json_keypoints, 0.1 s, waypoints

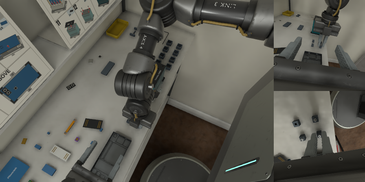R 370 -30 877, 0 -1 -100, -99 -12 0, 12. L 382 135 983, 12 -98 -14, -99 -12 0, 84. Base. Camera 239 205 1585, 27 -43 -86, -83 -56 2
{"right": {"points": [370.9, -29.4, 997.1, 386.5, -28.1, 877.1, 354.3, -32.1, 877.2]}, "left": {"points": [367.6, 253.4, 999.4, 330.0, 129.3, 983.3, 433.1, 141.5, 982.9]}, "base": [0.0, 0.0, 0.000]}

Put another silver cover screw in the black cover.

{"right": {"points": [370.3, -28.8, 995.1, 380.6, -28.9, 875.1, 360.3, -31.4, 875.1]}, "left": {"points": [367.3, 252.4, 999.3, 329.6, 128.3, 983.1, 432.7, 140.4, 982.7]}, "base": [-0.1, 0.0, 0.000]}
